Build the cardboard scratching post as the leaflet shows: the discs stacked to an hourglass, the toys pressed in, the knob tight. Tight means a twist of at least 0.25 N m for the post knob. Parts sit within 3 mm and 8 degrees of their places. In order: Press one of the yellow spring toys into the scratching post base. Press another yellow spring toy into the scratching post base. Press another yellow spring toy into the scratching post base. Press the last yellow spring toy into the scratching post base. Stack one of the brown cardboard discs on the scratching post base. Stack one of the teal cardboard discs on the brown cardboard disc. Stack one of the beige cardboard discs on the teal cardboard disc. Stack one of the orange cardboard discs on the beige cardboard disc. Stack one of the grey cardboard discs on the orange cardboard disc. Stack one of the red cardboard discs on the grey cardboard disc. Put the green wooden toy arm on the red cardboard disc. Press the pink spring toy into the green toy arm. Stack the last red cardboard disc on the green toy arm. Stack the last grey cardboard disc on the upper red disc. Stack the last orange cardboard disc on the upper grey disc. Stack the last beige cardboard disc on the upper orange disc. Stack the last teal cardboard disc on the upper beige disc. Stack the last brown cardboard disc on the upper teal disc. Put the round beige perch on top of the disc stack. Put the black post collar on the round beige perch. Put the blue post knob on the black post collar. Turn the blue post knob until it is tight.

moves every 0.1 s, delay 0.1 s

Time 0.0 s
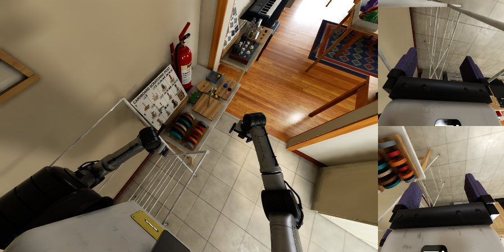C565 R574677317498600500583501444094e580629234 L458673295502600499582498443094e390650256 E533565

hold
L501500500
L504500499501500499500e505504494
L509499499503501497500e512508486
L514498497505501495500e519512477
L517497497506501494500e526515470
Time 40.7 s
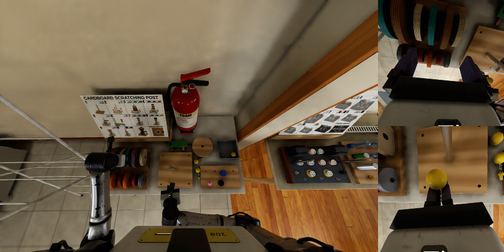C569 R471700241485572568599505516007e557660199 L413672268501599514600499499094e416654184 E500569

R473516492
R475518492
R477516492
R486510495
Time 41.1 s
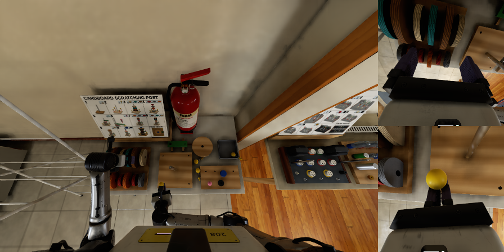C569 R459707237485570569598502519007e545659198 L413672268501599514600499499094e416654184 E500569

R495503497
hold
R501500500
hold
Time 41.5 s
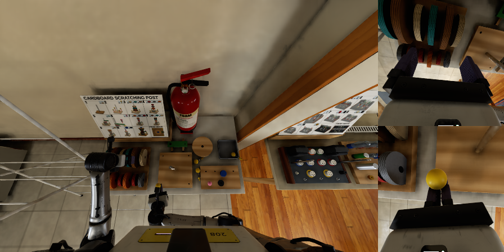C569 R457709236485571569598502520007e544659198 L413672268501599514600499499094e416654184 E500569

R499502501e498500505
R498505501
R497506501
R497506500
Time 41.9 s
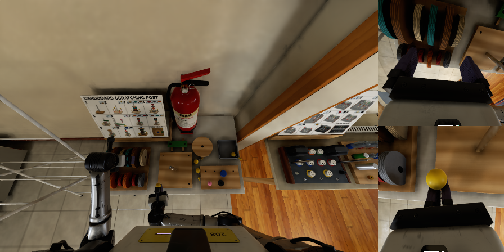C569 R456710237485571569598502519007e543659199 L413672268501599514600499499094e416654184 E500569

R498506500
R499506500500500501500
hold
R500501500
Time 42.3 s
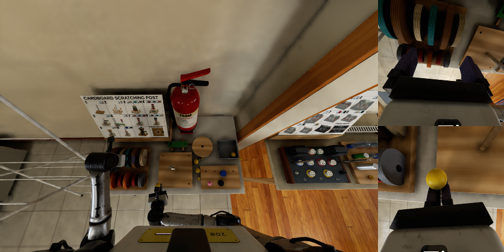C569 R455713237484570569598503519007e542659199 L413672268501599514600499499094e416654184 E500569

hold
hold
R500501500
R501502500
hold
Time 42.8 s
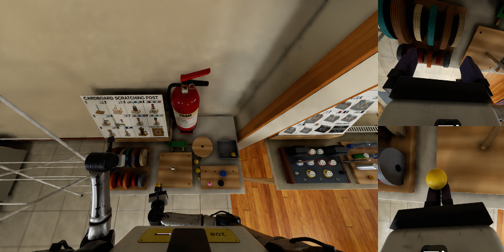C569 R455713237484571569598503519007e542659199 L413672268501599514600499499094e416654184 E500569

R502501501
R502501501
R502501501
R501501501
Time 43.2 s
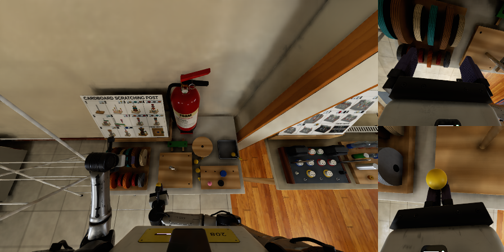C569 R456714237484571569598503519007e542659199 L413672268501599514600499499094e416654184 E500569

hold
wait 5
R500501501
hold
R500501500
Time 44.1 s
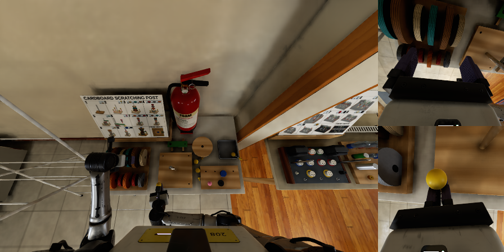C569 R456714237484571569598503519007e542659200 L413672268501599514600499499094e416654184 E500569

hold
R500501499
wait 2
R500502499
hold
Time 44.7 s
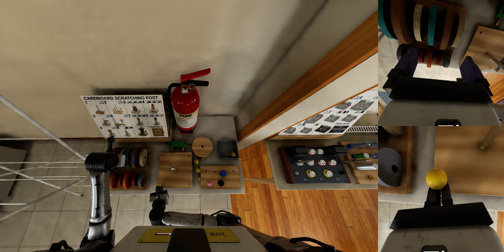C569 R456714237484570569598503519007e542659200 L413672268501599514600499499094e416654184 E500569

R500502499
hold
R500502499
hold
